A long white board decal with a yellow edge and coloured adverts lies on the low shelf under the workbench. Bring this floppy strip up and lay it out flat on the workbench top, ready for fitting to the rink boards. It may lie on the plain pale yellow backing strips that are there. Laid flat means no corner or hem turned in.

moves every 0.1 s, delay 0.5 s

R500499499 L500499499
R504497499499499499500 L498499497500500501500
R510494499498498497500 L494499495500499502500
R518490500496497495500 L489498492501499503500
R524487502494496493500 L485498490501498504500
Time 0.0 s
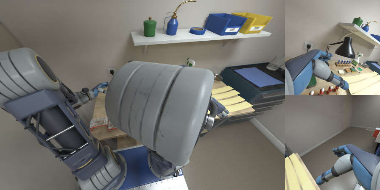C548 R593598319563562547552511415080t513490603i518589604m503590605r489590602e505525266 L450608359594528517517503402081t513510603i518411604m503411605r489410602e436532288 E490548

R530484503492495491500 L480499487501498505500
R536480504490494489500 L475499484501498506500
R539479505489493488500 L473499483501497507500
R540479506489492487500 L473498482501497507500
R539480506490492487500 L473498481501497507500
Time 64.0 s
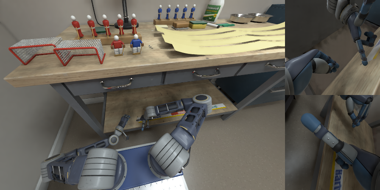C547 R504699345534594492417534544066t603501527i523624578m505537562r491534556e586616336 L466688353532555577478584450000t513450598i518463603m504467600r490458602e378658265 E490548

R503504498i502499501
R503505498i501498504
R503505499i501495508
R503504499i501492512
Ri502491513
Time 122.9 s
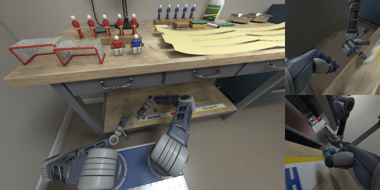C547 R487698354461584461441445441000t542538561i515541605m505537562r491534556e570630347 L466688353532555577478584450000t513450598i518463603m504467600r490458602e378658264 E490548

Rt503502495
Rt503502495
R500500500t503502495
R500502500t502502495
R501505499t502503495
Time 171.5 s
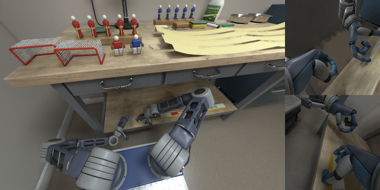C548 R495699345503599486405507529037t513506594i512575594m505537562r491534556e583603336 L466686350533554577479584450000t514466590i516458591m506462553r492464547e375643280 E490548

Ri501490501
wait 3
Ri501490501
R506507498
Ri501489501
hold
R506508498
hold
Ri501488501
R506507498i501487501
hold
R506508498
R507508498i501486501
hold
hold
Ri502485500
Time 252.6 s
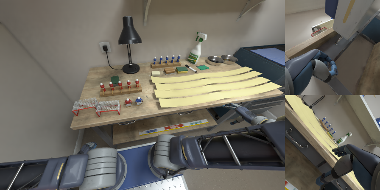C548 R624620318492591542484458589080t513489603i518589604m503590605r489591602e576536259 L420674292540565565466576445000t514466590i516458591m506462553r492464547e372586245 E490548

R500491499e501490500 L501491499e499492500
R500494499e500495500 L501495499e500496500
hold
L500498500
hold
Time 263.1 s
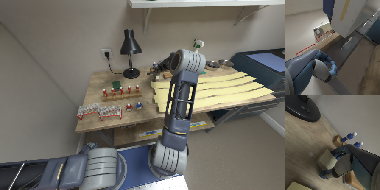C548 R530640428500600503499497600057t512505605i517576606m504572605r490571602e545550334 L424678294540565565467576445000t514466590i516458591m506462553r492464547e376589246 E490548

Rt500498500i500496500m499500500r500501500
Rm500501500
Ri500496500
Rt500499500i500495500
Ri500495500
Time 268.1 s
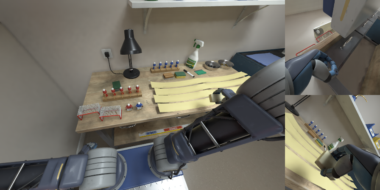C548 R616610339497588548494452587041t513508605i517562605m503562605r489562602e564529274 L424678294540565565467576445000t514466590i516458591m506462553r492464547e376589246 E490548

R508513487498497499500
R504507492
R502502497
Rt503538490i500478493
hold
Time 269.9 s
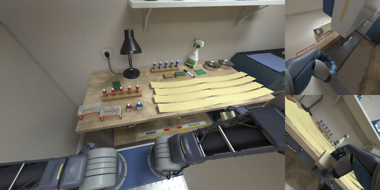C548 R628624322493591541484458589042t511508605i517562605m503562605r489562602e580538270 L424679294540564565467576445000t514466590i516458591m506462553r492464547e376590246 E490548

R500521500e501521500 L500521499e500522500
R500524499e502523500 L500524500e499525500
R500525499e503523500 L500525500e499526500
R500522499e501521500 L500522500e499523500
R500521499e501521500 L500521499e500521500
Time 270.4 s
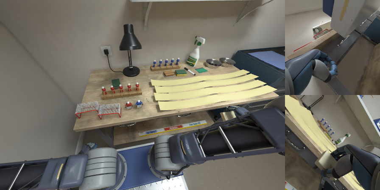C548 R626621323493591541483458589042t512508605i517562605m503562605r489563602e579535271 L423676295540565565467576445000t514466590i516458591m506462553r492464547e374587247 E490548

R500520499e500521500 L500520499e500520500
R500520500e500521500 L500520499e500520500
R500519500e500521500 L500520500e500520500
R500519499e499520500 L500519500e500519500
R500519499e500521500 L500519499e500520500
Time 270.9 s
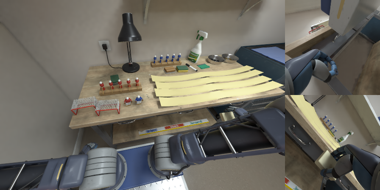C550 R626634315493591541484458589042t513507605i517562605m503562605r489562602e579547264 L422689290540564565466576445000t514466590i516458591m506462553r492464547e373600242 E490548

R500519499e500521500 L500519499e500520500
R500520499e501521500 L500521500e500521500
R500520499e501521500 L501520500e500521500
R500520500e500521500 L501519499e500520500
R500521500e500522500 L500521499e500521500
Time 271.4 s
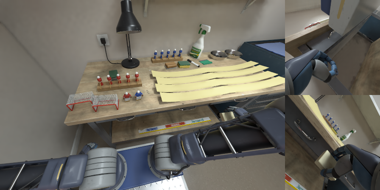C548 R627628321493591541483458589042t513507605i517562605m503562605r489562602e581541269 L423682292539564565467576445000t514466590i516458591m506462553r492464547e375594244 E490548

R500520499e500522500 L500521500e500521500
R500519499e500521500 L500520500e500520500
R501519499r501496500e500520500 L500519499e500519500
R500519499e500520500 L500519499e500520500
R500519500e500520500 L500519500e500520500
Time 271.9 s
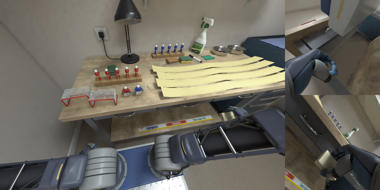C548 R626627322493591541484458589042t513507605i517562605m503562605r489562602e579540270 L422681295540565565467576445000t514466590i516458591m506462553r492464547e374593248 E490548

R500519500e500520500 L500519500e500520500
R500519499t502538489r500495499e500520500 L500519500e500520500
R500521499e501521500 L500521499e500521500
R500520499e501521500 L500521499e500521500
R500519500e500520500 L500519500e500520500
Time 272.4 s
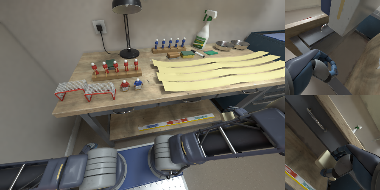C549 R628627318493591541485458590042t513507605i517562605m504562605r490562602e580540266 L424681293541564565466576445000t514466590i516458591m506462553r492464547e374593246 E490548

R500518500e500520500 L500518500e500518500
R500520499e500521500 L500520500e500520500
R500521499e500522500 L500521499e500521500
R500520500e500522501 L500521499e500521500
R500520500e500521501 L500520500e500521500
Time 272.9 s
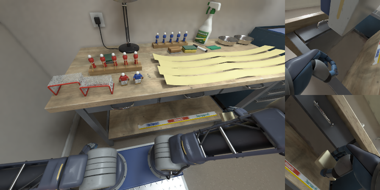C548 R627629322493591541483458589042t513507605i517562605m503562605r489562602e580542270 L423684294540564565467576445000t514466590i516458591m506462553r492464547e375596246 E490548

R500519499e500521500 L500519500e500520500
R500520499e501521500 L500520500e500521500
R501519499e500520500 L500520499e500520500
R500520500e501521500 L500521500e500521500
R500520500e500521500 L500520500e500520500
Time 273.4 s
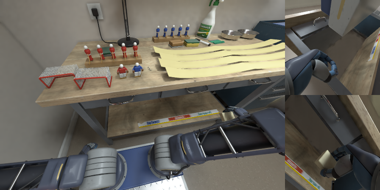C548 R625628322492591541482458589042t513507605i517562605m503562605r489562602e579541269 L422682291539564566467576444000t514466590i516458591m506462553r492464547e374594243 E490548

R500521499t501538490e500521500 L500520500e500521500
R500520499e500521500 L500519499e500520500
R500519500e500521500 L500519499e500520500
R500517500e499520500 L500518500e501518500
R500514499e497519500 L500515500e501515500
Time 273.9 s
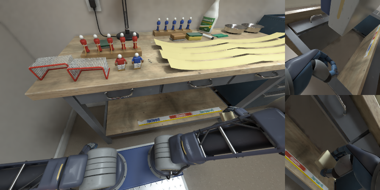C548 R627630324493591541484458589042t513507605i517562605m503562605r489562602e581542272 L424685297540565565467576445000t514466590i516458591m506462553r492464547e375595249 E490548

R500511499e497515500 L500511500e501511500
R501507499e499510500 L501507499e500508500
R501504500e501505500 L501504500
R500502500 L500502500
hold
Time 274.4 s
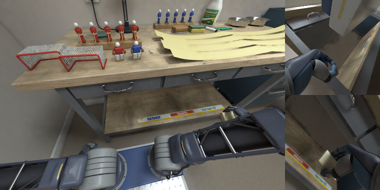C548 R626628320493591541484458589042t513507605i517562605m503562605r489562602e579542268 L423683294540565565466576445000t514466590i516458591m506462553r492464547e374594246 E490548

hold
hold
R499501500
R496504502500498500500
R490509506500495500500
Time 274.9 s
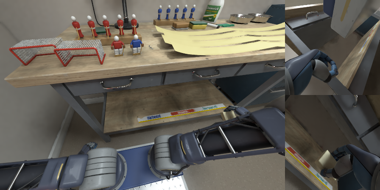C548 R622621319493591541484458589042t513507605i517562605m503562605r489562602e574535268 L418675294540565565466576445000t514466590i516458591m506462553r492464547e369587246 E490548

R483514510499492500500
R477519513498489500500e508506501
R471523514498487500500e510508499
R466525514499485499500e511509500
R462526515498483499500e512510501
R459527513498482499500e514511500
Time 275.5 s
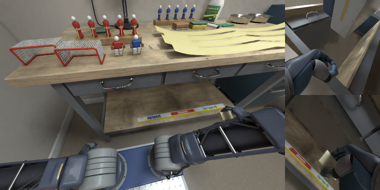C548 R618625322491591540478459589042t513507605i517562605m503562605r489562602e575536269 L418675294540565565466576445000t514466590i516458591m506462553r492464547e369587246 E490548

R456527511498480499500e516513498
R453526509498478499500e518516497
R452526507497477498500e520519497
R453525505497477498500e521522497
R456522503498477498500e521524498
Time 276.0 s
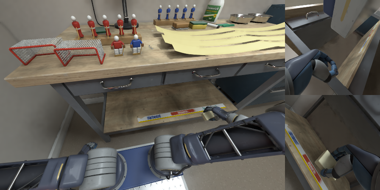C548 R599639330481593533453462580042t513507605i517562605m503562605r489562602e581541269 L418675294540565565466576445000t514466590i516458591m506462553r492464547e369587246 E490548

R460520501499478497500e521526501
R463518500499478497500e520526505
R465518500499479498500e520529507
R467518500499480497500e519531509
R469517500499480497500t500538490e518532513
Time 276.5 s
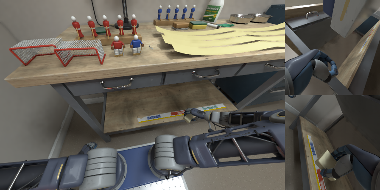C548 R573653333473595518423468555042t513507605i517562605m504562605r489562602e592552267 L418676294540565565466576445000t514466590i516458591m506462553r492464547e369587246 E490548

R469517502499481497500e517534518
R470518504499482497500e516537521
R470518506500482496500e514540524
R469518508500483496500e511542528
R468518511500485496500e507545532
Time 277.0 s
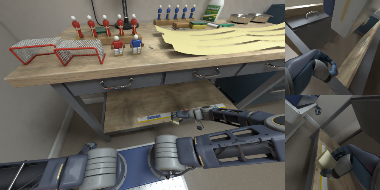C548 R555663333474596506406473522042t512507605i517562605m504562605r489562602e603568271 L418675294540565565466576445000t514466590i516458591m506462553r492464547e369587246 E490548

R467518515501487496500e504547533
R467516518501489496500e499549535
R466514520501492496500e494548536
R465511522501494496500e490544536 Le500501500
R465509524501497496500e486541535
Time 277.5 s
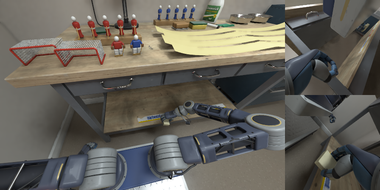C548 R536675337480598497403480489042t511507604i517562605m504562605r489562602e610590286 L418676294540565565466576445000t514466590i516458591m506462553r492464547e369587246 E490548

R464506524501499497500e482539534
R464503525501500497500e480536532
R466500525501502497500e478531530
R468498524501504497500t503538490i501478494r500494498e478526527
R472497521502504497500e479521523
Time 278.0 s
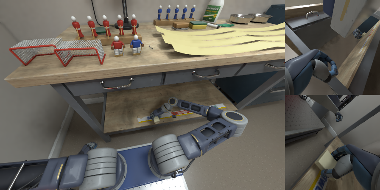C548 R520681348487599496404487477042t511507604i517562605m504562605r489562602e606615305 L418676294540565565466576445000t514466590i516458591m506462553r492464547e369587246 E490548

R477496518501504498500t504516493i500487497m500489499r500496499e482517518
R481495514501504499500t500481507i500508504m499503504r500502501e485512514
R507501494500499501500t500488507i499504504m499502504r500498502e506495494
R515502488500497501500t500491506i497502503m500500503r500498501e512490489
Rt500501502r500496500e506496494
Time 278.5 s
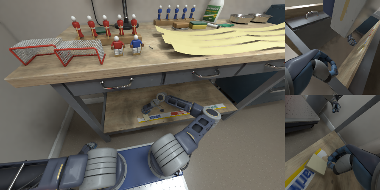C548 R502682361493600498402493481000t512538598i518544601m504551602r489556601e594631321 L418676294540565565466576445000t514466590i516458591m506462553r492464547e369587246 E490548

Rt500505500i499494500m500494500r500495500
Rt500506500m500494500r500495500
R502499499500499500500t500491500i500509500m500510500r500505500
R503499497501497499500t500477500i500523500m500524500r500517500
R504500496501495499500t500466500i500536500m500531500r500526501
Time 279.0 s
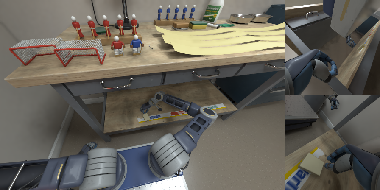C548 R502682362493600498402493481006t512529605i518546606m503549606r489554602e594631321 L418676294540565565466576445000t514466590i516458591m506462553r492464547e369587246 E490548

R504502494500493499500t500473499i500530499
R505504493500491498500m500516499r500515500
R506507492501489497500r500509499
R506511492502489497500
R504517493501491498500i500501500e498497504
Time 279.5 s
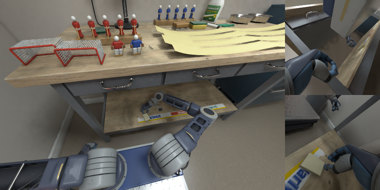C548 R503682361494600499403494477039t512513606i517564607m503566606r489566603e594631321 L418676294540565565466576445000t514466590i516458591m506462553r492464547e369587246 E490548

R503520495500494499500e498497504
R502520497
R501517498
R501513499
R500508500
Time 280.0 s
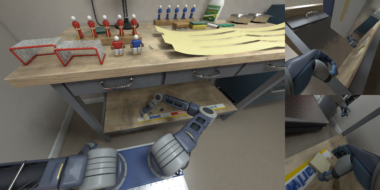C548 R506687357498600499408498460072t512497604i518582605m503582605r489582602e593630323 L418676294540565565466576445000t514466590i516458591m506462553r492464547e369587246 E490548

R500503500
hold
hold
Rt500506500i500495500m500495500r500495500
hold
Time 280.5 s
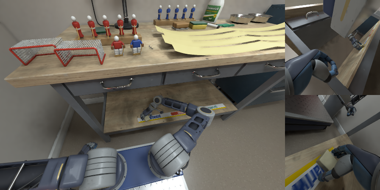C548 R506696356499600499409498458072t512497604i518582605m503582605r489582602e592632323 L418675294540565565466576445000t514466590i516458591m506462553r492464547e369587246 E490548

Rt500506500i500495500m500495500
Rt500506500i500495500m500495500r500495500
Rt500506500i500495500m500495500r500495500
Rt500506500i500495500m500495500r500495500
Rt500505500i500495500m500495500r500495500
Rt500505500i500495500m500495500r500495500
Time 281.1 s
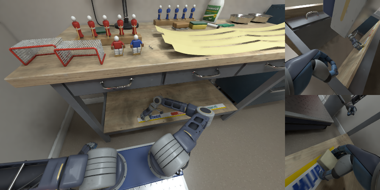C548 R506696356499600499409498458062t512502604i517577605m503577605r489578602e592632323 L418675294540565565466576445000t514466590i516458591m506462553r492464547e369587246 E490548

Rt500505500i500495500m500495500r500495500
Ri500495500m500495500r500495500
Rt501505500i500497500m500499500r500495500
Rt501520497i500490499m500496499
Rt503534491i500483497m500492498r500496499
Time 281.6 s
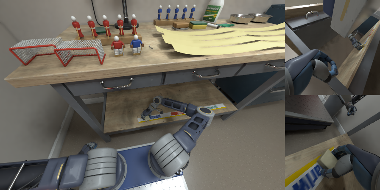C548 R506696356499600499409498458047t512510604i517570605m503570605r489570602e592632323 L418675294540565565466576445000t514466590i516458591m506462553r492464547e369587246 E490548

Rt503537488i500480496m500490497r501495499
Rt503537487i500478495m500488497
Rt502537487
hold
hold
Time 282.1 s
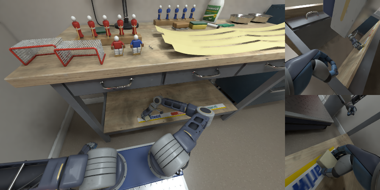C548 R506696356499600499409499458042t513512604i517567605m503568605r489567602e592632323 L418675294540565565466576445000t514466590i516458591m506462553r492464547e369587246 E490548

hold
R499495500
R498491501
R493490504501503500500
R487492507501506501500
R481494510502508501500
R476496513502509501500e488502513
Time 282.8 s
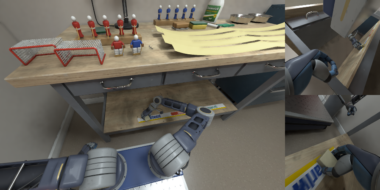C548 R506695356499600499409499458042t514513605i518568605m503567605r490567602e592632323 L418676294540565565466576445000t514466590i516458591m506462553r492464547e369587246 E490548

R473498514502510501500t500536487m501488497e486503514
R473500513502510501500e485502515
R477503511502508500500e486503513
R482506509502506500500e488504510
R487506507501504501500
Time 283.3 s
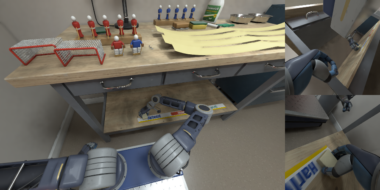C548 R498692361498600502405499468042t514513605i518568605m503567605r490567602e589630328 L418675294540565565466576445000t514466590i516458591m506462553r492464547e369587246 E490548

R492505504501503501500
R496502502
hold
hold
hold
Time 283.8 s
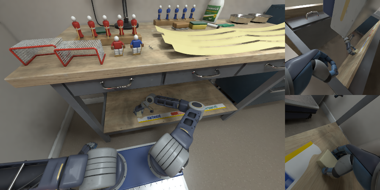C548 R487695367498600504402499481042t512513604i518567605m504567605r490567602e582632334 L418676294540565565466576445000t514466590i516458591m506462553r492464547e369587246 E490548

R500500499
R500502499
R500504500
R500505500
R500505500
Rt503537487
hold
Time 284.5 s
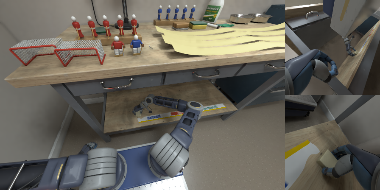C548 R486696367497600505402498483042t512513604i518567605m504567605r490567602e581633334 L418676294540565565466576445000t514466590i516458591m506462553r492464547e369587246 E490548

hold
hold
R501504499
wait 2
R501504499
R501504497
R501504495
R502504493
Rt505537487i499479495r500494499
hold
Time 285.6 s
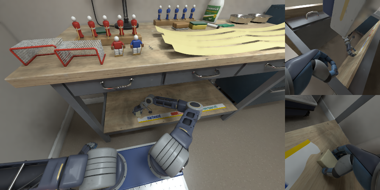C548 R486697367497600505402498483042t512513604i518567605m504567605r490568602e581633334 L418676294540565565466576445000t514466590i516458591m506462553r492464547e369587246 E490548

R501503498
hold
hold
R501504497
R501504496
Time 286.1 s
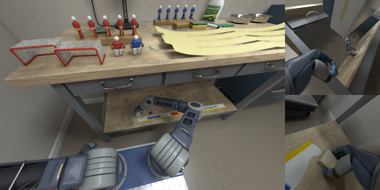C548 R486697366497600505402498483042t511513604i518567605m504567605r489568602e582633334 L418676294540565565466576445000t514466590i516458591m506462553r492464547e369587246 E490548

R502504495
R502504495t507537487
R502504495
R502504494
R502504493
R502504493
R501504494
hold
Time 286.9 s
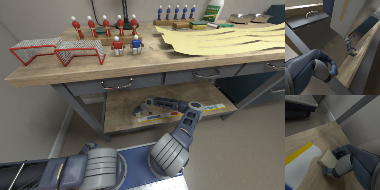C548 R486697365497600506402498483042t511513604i517567605m503567605r489568602e583633333 L418676294540565565466576445000t514466590i516458591m506462553r492464547e369587246 E490548

R501504495
hold
hold
R502504495
R502503493
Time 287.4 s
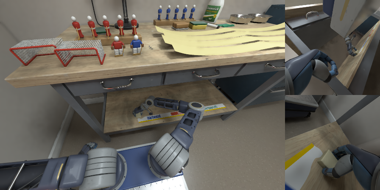C548 R486697363497600506402498483042t511513604i517567605m503567605r489567602e583632333 L418676294540565565466576445000t514466590i516458591m506462553r492464547e369587246 E490548

R502502492
R502501492
R502501493
R501500494
R501499493
R502498493
hold
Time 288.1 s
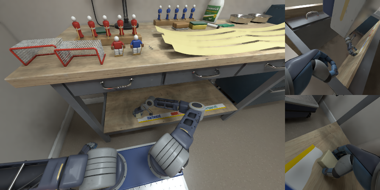C548 R487697362497600506402498483042t512513604i517567605m503567605r489567602e584632332 L418676294540565565466576445000t514466590i516458591m506462553r492464547e369587246 E490548

hold
hold
R499499502
R499498504
R498499508
